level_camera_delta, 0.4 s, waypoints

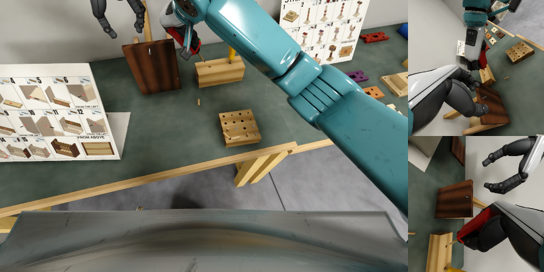R -45 304 458, 29 86 43, -82 -2 58, 36, tips 16 21 124, 21 71 125, 4 72 125. L -194 264 438, -5 100 7, -89 -1 -46, 47, tips 15 -15 124, 21 -77 125, 4 -78 125. Base. Head 0 62. Camera 1363, 0 88 47, 100 0 0

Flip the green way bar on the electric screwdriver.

R470519434528463469485t503536487i499476492m501487496 L500500500t500500500i500500501m500500500 B500500500
